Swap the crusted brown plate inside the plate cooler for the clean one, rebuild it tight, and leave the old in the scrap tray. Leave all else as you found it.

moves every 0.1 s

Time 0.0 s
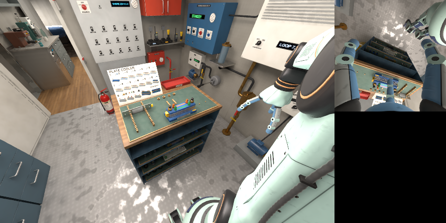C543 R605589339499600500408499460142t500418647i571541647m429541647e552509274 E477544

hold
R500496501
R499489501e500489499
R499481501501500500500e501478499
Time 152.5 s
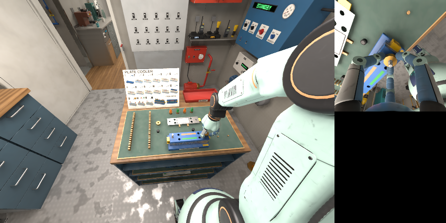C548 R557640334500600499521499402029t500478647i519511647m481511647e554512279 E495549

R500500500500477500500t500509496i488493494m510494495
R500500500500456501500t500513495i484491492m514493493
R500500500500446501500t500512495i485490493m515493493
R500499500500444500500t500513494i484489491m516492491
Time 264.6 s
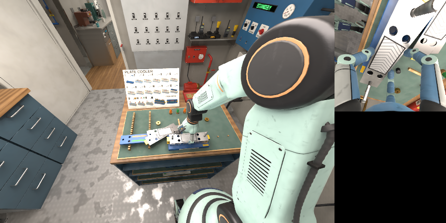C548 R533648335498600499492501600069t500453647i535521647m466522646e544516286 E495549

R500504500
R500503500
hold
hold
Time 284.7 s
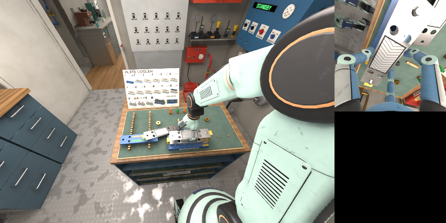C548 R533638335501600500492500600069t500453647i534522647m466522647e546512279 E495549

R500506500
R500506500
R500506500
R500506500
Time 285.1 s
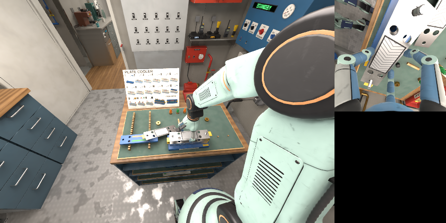C548 R533641335501600500492500600069t500453647i534522647m466522647e545513281 E495549

R500506500
R500506500
R500506500
R500506500
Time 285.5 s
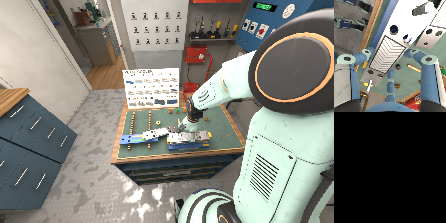C548 R533644335501600500492500600069t500453647i534522647m466522647e545514283 E495549

R500506500
R500506500
R500506500
R500506500
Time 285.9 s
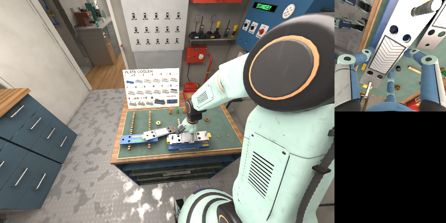C548 R533647335501600500492500600069t500453647i534522647m466522647e544515285 E495549

R500505500
R500504500
R500503500
hold
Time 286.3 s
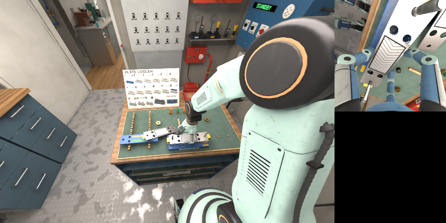C548 R533649335501600500492500600069t500453647i534522647m466522647e544516286 E495549

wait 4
Rt500501500i501500500m499499500
Rt500501500i499500500m501500500
Rt500498500i502501500m498501500
Rt500497500i504501500m496501500
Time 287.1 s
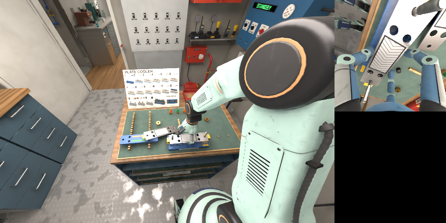C548 R533649335501600500492500600071t500452647i534523647m466523647e544516287 E495549

Rt500490500i513506500m486506500
Rt500491499i514506499m485506499
Rt500497499i509503499m491503499
Rt500503499i503500499m498500499
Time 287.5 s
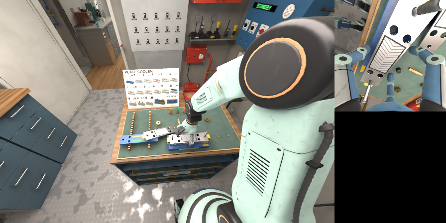C548 R533649335501600500492500600095t500443647i547528646m452528647e544516287 E495549

Ri500499500m501499500
Rt500502500
hold
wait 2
R500494500
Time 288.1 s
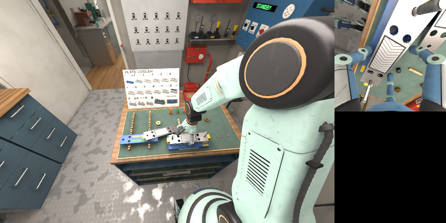C548 R533649335501600500492500600092t500446646i547527646m453527647e544516286 E495549

R500487500
R500484500
R500482500
R499473501
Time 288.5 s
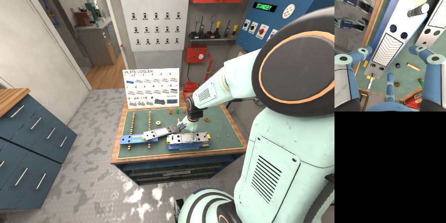C548 R533641335501600500492500600092t500446646i547527646m453527647e545513281 E495549

R497466502500499501500
R487470505499496503500
R475479510498493505500
R463490516498490507500
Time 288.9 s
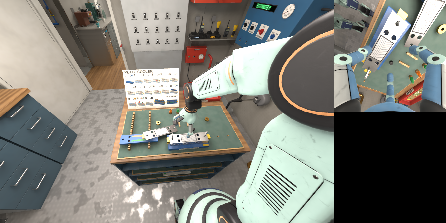C548 R525629339496600498484501599092t500446646i547527646m453527647e545511275 E495549

R455498519497488509500
R451501520497486511500
R451502520497486511500
R454504519497487510500
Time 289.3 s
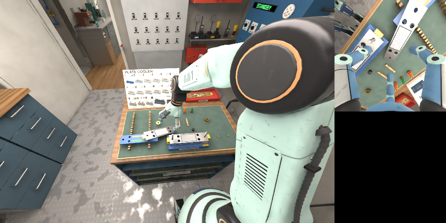C548 R504629347482598491464502593092t500446646i547527646m453527647e540516285 E495549

R459508517497488509500
R473518511498493507500
R487527506500497504500
R496529502
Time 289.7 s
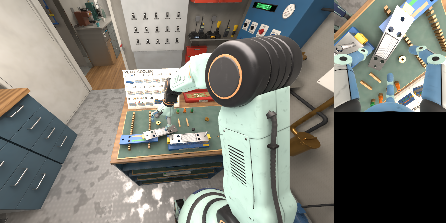C548 R493638351476596487455501589092t500446646i547527646m453527647e534523295 E495549

R500526500500499501500
R500515500
R500505500
hold
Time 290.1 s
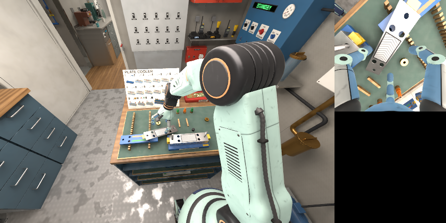C548 R493643351475596487455501589092t500446646i547527646m453527647e533526299 E495549

hold
hold
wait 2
R497512498
R494522497500500499500
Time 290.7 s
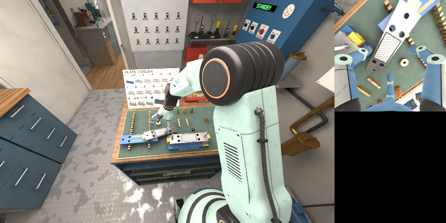C548 R493645351475596487455500589092t500446646i547527646m453527647e532527300 E495549

R494522497
R496517498
R497514498
R497512498
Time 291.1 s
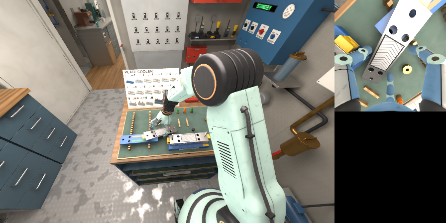C548 R491653350476596487455501589092t500446646i547527646m453527647e529531303 E495549

R498507499
hold
R500500500
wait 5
R500501500
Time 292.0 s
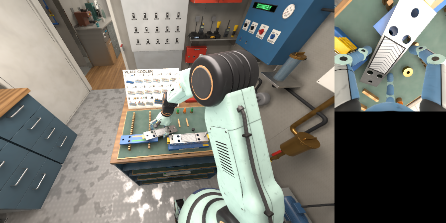C548 R490655349476596487455501589092t500446646i547527646m453527647e529532304 E495549

hold
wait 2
Rt500509500i490494500m511494500
hold
Ri491495500m509495500
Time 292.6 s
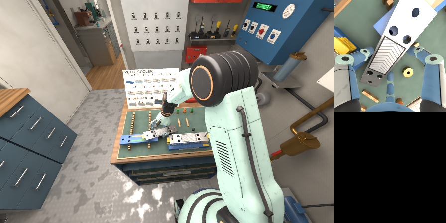C548 R490655349476596487455501589081t500451647i543525646m458524647e529532304 E495549

Rt500506500i493495500m505496500
Rt500509500i492494500m506494499
Rt500511500i492493500m507493499
Rt500513498i492491499m507491498
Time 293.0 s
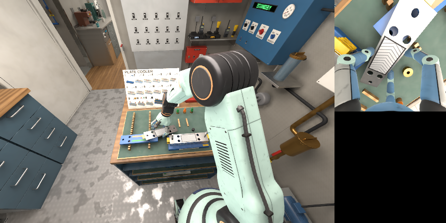C548 R490655349476596487455501589071t500453647i535523647m464522647e529532304 E495549

Rt500515498i494490499m507490498
Rt500515497i495489498m505489498
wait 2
R500498500
R500496500
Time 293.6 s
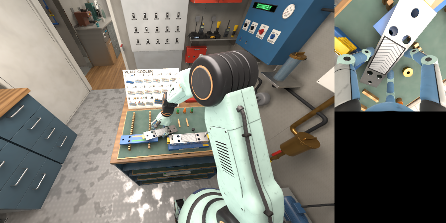C548 R490655349476596487455501589070t500453647i534522647m465521647e529532304 E495549

R500495500
R500495500
R500495500
R500495500
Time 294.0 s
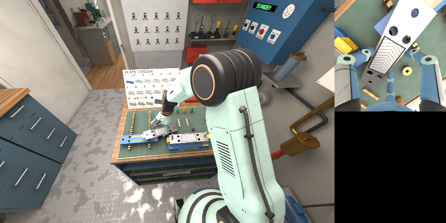C548 R490653349476596487455501589070t500453647i534522647m465521647e529530303 E495549

R500496500
hold
hold
hold
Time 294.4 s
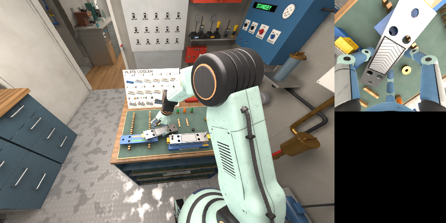C548 R490652349476596487455501589070t500453647i534522647m465521647e530530302 E495549

R500493500
R500485500501501499500
R500479501502503497500
R499476501502505493500
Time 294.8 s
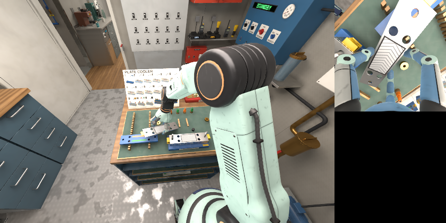C548 R490647350478597489456500590070t500453647i534522647m465521647e530527299 E495549

R498474501503507491500
R498473501503507490500
R500473501503508489500
R504475500503508490500
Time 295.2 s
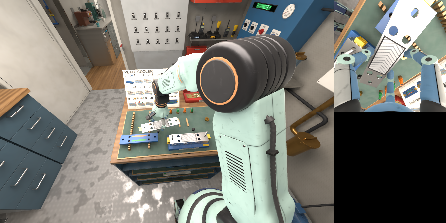C548 R491634350494600496468502595070t500453647i534522647m465521647e529522292 E495549

R512481496503507493500
R522488492502506495500
R532494489500506497500
R538498487500505499500
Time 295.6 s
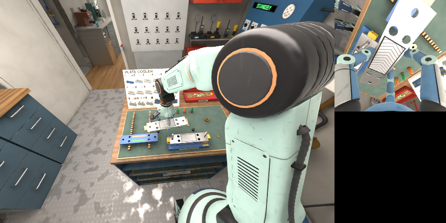C548 R502629346499600498478502597069t500453647i534522647m465521647e533518286 E495549

R541499486500505500500
R541499485499505499500
R540499485499505499500
R540500486500505499500
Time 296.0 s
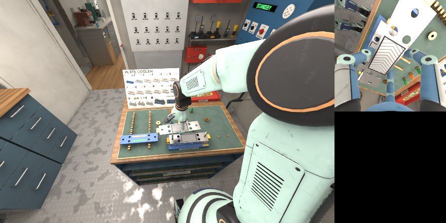C548 R520629340499600498485502599069t500453647i534522647m465521647e542513279 E495549

R538501487500505499500
R534503488500505500500
R523508492
R511512496499501499500
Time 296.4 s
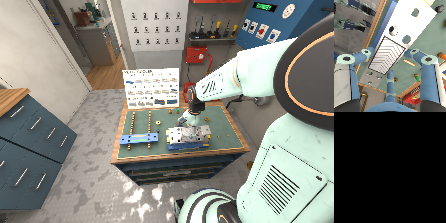C548 R532632336499600499490501600069t500453647i534522647m465521647e546511275 E495549

R503509499
R500503500
hold
hold
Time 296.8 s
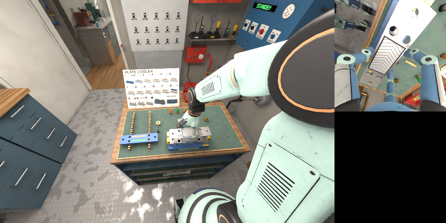C548 R532634335500600498491502600069t500453647i534522647m465521647e546511276 E495549

hold
R500500500
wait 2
R500501500
R500503500
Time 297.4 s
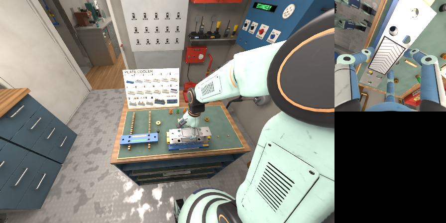C548 R532634335500600498491502600069t500453647i534522647m465521647e546511276 E495549

R500504500
R500503500
R500503500
R501504500
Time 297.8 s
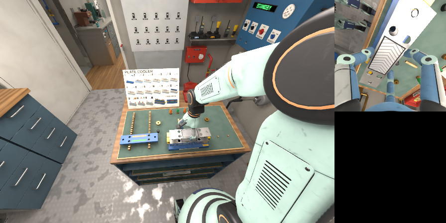C548 R533636335500600498491502600069t500453647i534522647m465521647e546512278 E495549

R501504500
R500503500
hold
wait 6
R500501500
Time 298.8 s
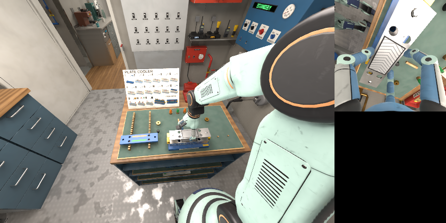C548 R533637335500600498491502600069t500453647i534522647m465521647e546512279 E495549

R500502500
R500504500
R500505500
R500506500
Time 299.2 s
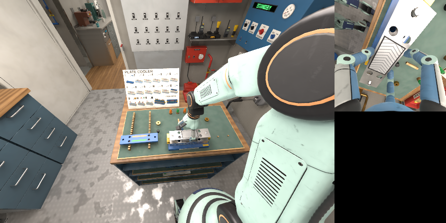C548 R533639335500600498491502600069t500453647i534522647m465521647e546513280 E495549

R500506500
R500506500
R500506500
R500507499
